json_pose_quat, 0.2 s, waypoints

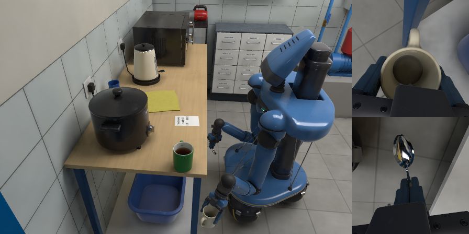R 338 -191 72, 17 1 -99, 90 40 16, 6. L 367 472 173, 37 36 -85, 71 -70 1, 82. Camera 464 1298 1379, 8 -81 -57, -100 -10 0
{"right": {"position": [0.338, -0.191, 0.072], "rotation": [0.069, 0.544, 0.835, 0.050], "gripper": 0.006}, "left": {"position": [0.367, 0.472, 0.173], "rotation": [0.098, -0.887, -0.375, -0.252], "gripper": 0.082}}

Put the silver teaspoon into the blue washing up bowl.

{"right": {"position": [0.347, -0.167, 0.082], "rotation": [0.080, 0.506, 0.857, 0.064], "gripper": 0.000}, "left": {"position": [0.408, 0.457, 0.204], "rotation": [0.099, -0.884, -0.362, -0.281], "gripper": 0.072}}
